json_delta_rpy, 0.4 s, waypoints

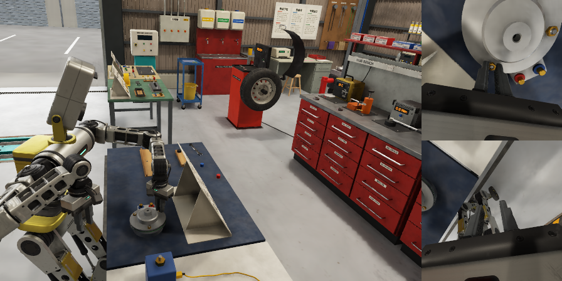R 263 -333 231, 0 0 -100, -35 -94 0, 29. L 438 -17 72, 0 0 -100, -88 47 0, 12. Base. Camera 657 -1073 886, -2 91 -41, 100 5 6

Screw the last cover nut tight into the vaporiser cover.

{"left": {"position": {"x": -0.1, "y": 0.0, "z": 0.0}, "rotation": {"roll": 0.0, "pitch": 0.0, "yaw": -40.9}, "grip": 0.08}, "base": {"forward": -0.1, "left": 0.0, "turn_left": 0.0}}
